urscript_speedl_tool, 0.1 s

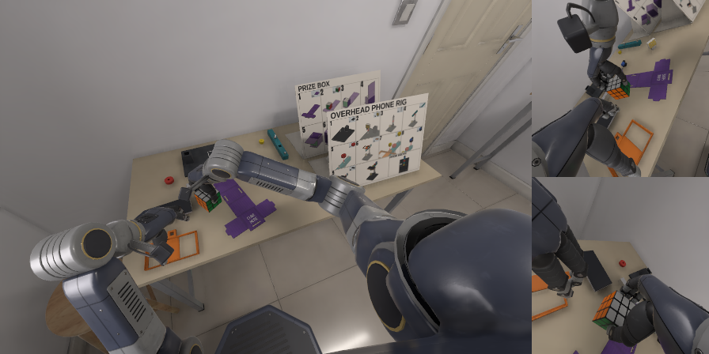R -186 500 361, 0 100 0, -80 0 60, 51, tips 15 14 124, 21 80 125, 4 80 125, -13 80 122, -28 76 109. L -236 486 214, 0 100 0, -17 0 -99, 96, tips 15 12 123, 21 -106 124, 4 -106 125, -13 -107 122, -28 -104 102. Base. Camera 603, 0 75 66, 100 0 0

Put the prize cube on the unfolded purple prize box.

speedl(in_tool([0.000, 0.000, 0.000, 0.00, 0.00, 0.00]), a=5) # right
rq_move(158) # right
set_thumb([0.000, 0.000, 0.000]) # right
set_index([0.000, 0.000, 0.000]) # right
set_middle([0.000, 0.000, 0.000]) # right
set_ring([0.000, 0.000, 0.000]) # right
set_little([0.000, 0.000, 0.000]) # right
speedl(in_tool([0.000, 0.000, 0.000, 0.00, 0.00, 0.00]), a=5) # left
rq_move(0) # left
set_thumb([0.000, 0.000, 0.000]) # left
set_index([0.000, 0.000, 0.000]) # left
set_middle([0.000, 0.000, 0.000]) # left
set_ring([0.000, 0.000, 0.000]) # left
set_little([0.000, 0.000, 0.000]) # left
set_base([-0.165, -0.028, -0.49])
